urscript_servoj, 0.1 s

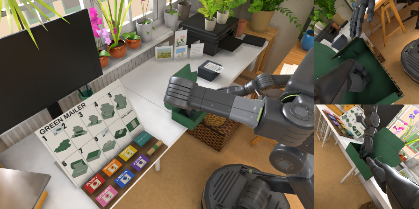R joints 4 45 -42 141 7 -63 34, 313 -107 799, 18 10 -98, 85 49 21, 30, tips 56 104 74, 27 143 97, 3 154 101, -17 145 97, -40 123 85. L joints 98 20 -136 85 -34 22 111, 452 47 749, 0 6 -100, 0 100 6, 0, tips 14 -56 117, 21 -48 122, 4 -51 122, -12 -59 121, -28 -61 109. Torso joints 270. Base. Camera 52 760 1609, 48 -54 -69, -76 -65 -2
servoj([0.0693, 0.7789, -0.7375, 2.4577, 0.1159, -1.1022, 0.5998]) # right
rq_move(176) # right
set_thumb([0.056, 0.104, 0.074]) # right
set_index([0.027, 0.143, 0.097]) # right
set_middle([0.003, 0.154, 0.101]) # right
set_ring([-0.017, 0.145, 0.097]) # right
set_little([-0.040, 0.123, 0.085]) # right
servoj([1.7052, 0.3421, -2.3780, 1.4919, -0.6012, 0.3915, 1.9398]) # left
rq_move(255) # left
set_thumb([0.014, -0.056, 0.117]) # left
set_index([0.021, -0.048, 0.122]) # left
set_middle([0.004, -0.051, 0.122]) # left
set_ring([-0.012, -0.059, 0.121]) # left
set_little([-0.028, -0.061, 0.109]) # left
set_torso([0.270])
set_base([0.000, 0.000, 0.0000])

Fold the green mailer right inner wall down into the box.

servoj([0.0727, 0.7516, -0.7583, 2.4299, 0.0990, -1.0954, 0.5870]) # right
rq_move(175) # right
set_middle([0.007, 0.155, 0.100]) # right
set_ring([-0.018, 0.145, 0.098]) # right
servoj([1.6898, 0.3401, -2.3775, 1.4788, -0.6019, 0.3952, 1.9334]) # left
rq_move(234) # left
set_thumb([0.015, -0.035, 0.125]) # left
set_index([0.022, -0.058, 0.125]) # left
set_middle([0.003, -0.058, 0.126]) # left
set_ring([-0.013, -0.063, 0.123]) # left
set_little([-0.028, -0.060, 0.109]) # left
set_base([0.000, 0.000, 0.0001])
